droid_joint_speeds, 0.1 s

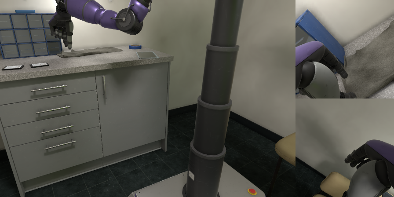R joints 70 5 -66 108 34 -114 77, 658 82 1328, 0 0 -100, 100 0 0, 168, tips 26 -18 216, 37 182 218, 7 183 219, -22 184 213, -49 181 180. L joints -26 9 129 86 34 -73 -25, -465 991 1003, -1 6 -100, 15 -99 -6, 31, tips 26 -42 218, 27 -122 220, 11 -76 130, -17 -71 116, -37 -68 105. Torso joints 759. Camera -663 -636 1231, 43 82 -39, 89 -46 0

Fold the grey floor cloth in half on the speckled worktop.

[0.00, 0.00, 0.00, 0.00, 0.00, 0.00, 0.00, 0.00, 0.000, 0.000, 0.000, 0.000, 0.000, 0.000, 0.000, 0.000, 0.000, 0.000, 0.000, 0.000, 0.000, 0.000, 0.000, -0.03, 0.01, 0.01, -0.05, 0.06, 0.01, -0.07, 0.82, 0.000, 0.000, 0.000, 0.000, 0.000, 0.000, 0.000, 0.000, 0.000, 0.000, 0.000, 0.000, 0.000, 0.000, 0.000, 0.000]
